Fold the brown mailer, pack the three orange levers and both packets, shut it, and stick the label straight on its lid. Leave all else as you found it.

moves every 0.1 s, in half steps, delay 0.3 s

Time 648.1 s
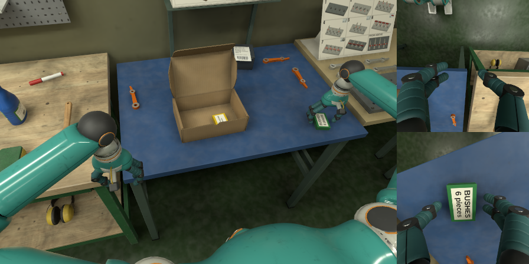C551 R628688417500600500400500504078t500451645i512546647m488546646e653627346 L450658332499600505403500478056t500537645i512464646m488465646e403611273

Rt500512500i500490500m500490500
Rt500517499i500486499m500486499
Rt500516499i500486499m500486499
R500500500t500524495i500480497m500480497
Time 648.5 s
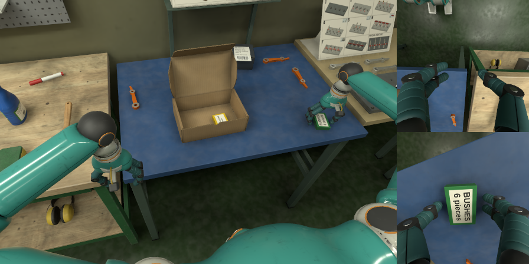C551 R628690417499600500400499504073t500453645i512544646m488544646e653627346 L450658331499600505403500477056t500537645i512464646m488465646e403611273

R500498500t500525493i500478496m500479496
R500496500t500526492i500478495m500478495
R500496500t500526492
Rt500527492
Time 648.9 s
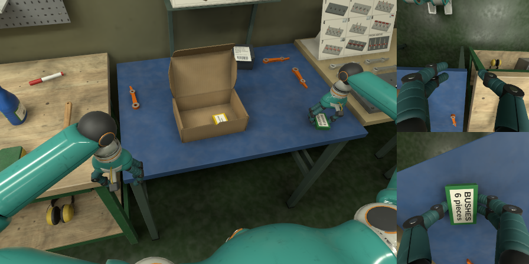C551 R628690417500600500400500505047t500467645i512531646m488531646e653627346 L450658331499600505403500477056t500537645i512464646m488465646e403611273

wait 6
R500496500
R500472500
R500444500
R500428500
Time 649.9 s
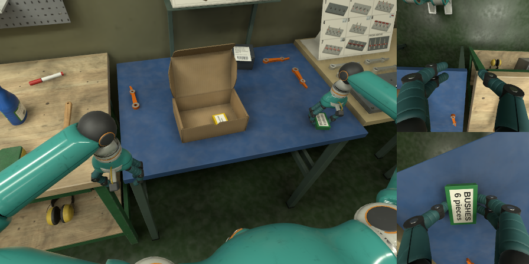C551 R628689417500600500400500505046t500467645i512530646m488530646e653627346 L450658332499600505403500478056t500537645i512464646m488465646e403611273

R500434500e497472498
R500460500
R500486500
hold
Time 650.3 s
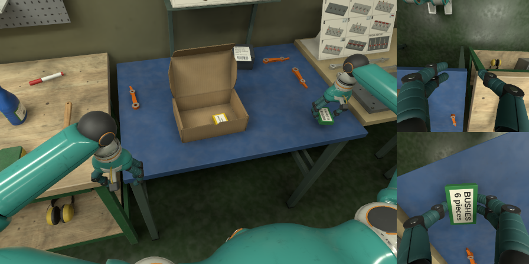C551 R628677417499600500400499505046t500467645i512530646m488530646e652623346 L450658331499600505403500477056t500537645i512464646m488465646e403611273

hold
R467470497500496503500
R431444495500492507500
R406448494500488507500
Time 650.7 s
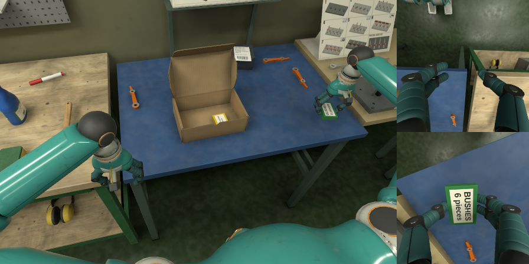C551 R628674417500600500400500505046t500467645i512530646m488530646e652622346 L450658332499600505403500477056t500537645i512464646m488465646e403611273

R396470494500488507500
R394484494498490509500
R394488494498492509500
R394490494498490509500e456498531
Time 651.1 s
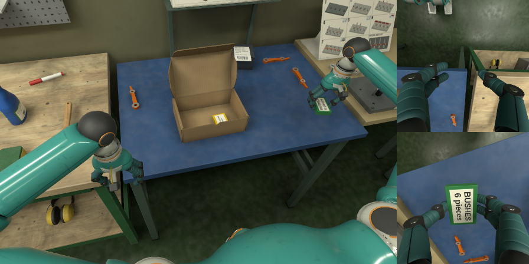C551 R616666416496600500400496499046t500467645i512530646m488530646e649620349 L450658331499600505403500477056t500537645i512464646m488465646e403611273

R391490494498490509500
R391490494498490509500
R392494493500490510500
R393492491501490508500
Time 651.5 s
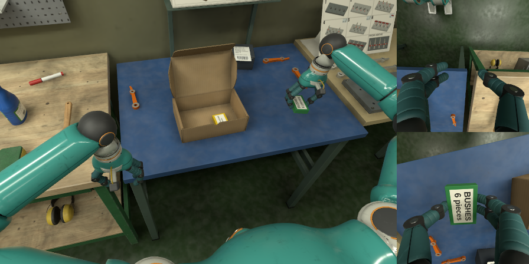C551 R593663414490599498401490492046t500467645i512530646m488530646e640621356 L450658332499600505403500477056t500537645i512464646m488465646e403611273

R393492486500490507500
R393494481498490509500e442500523
R393498478500490510500e444500520
R397500476501492508500e444502517
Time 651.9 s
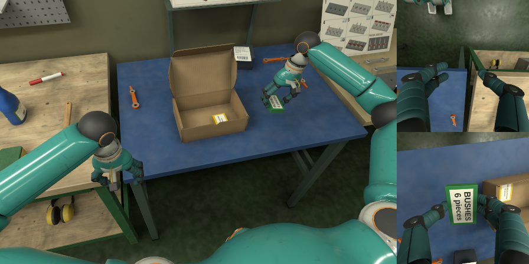C551 R566661412484599497403483484046t500467645i512530646m488530646e625622364 L450658332499600505403500478056t500537645i512464646m488465646e404611273

R394500477500492507500e434506517
R395502482499494504500e426502514
R391506487499496504500e417500512
R390504492
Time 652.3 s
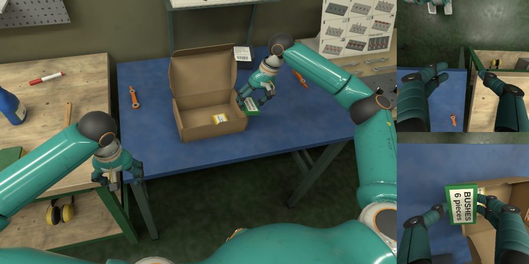C551 R543661407478597495405478477046t500467645i512530646m488530646e612623368 L450658332499600505403500477056t500537645i512464646m488465646e403611273

R392510496
R394518500
R403532501
R437564507
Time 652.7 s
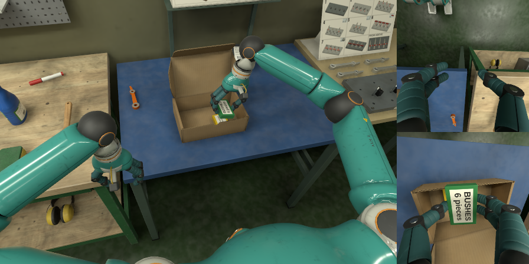C551 R520662405476597493406475475046t500467645i512530646m488530646e592623369 L450658332499600505403500477056t500537645i512464646m488465646e403611273

R472588514
R494586511
R501564506e504528501
R500544500
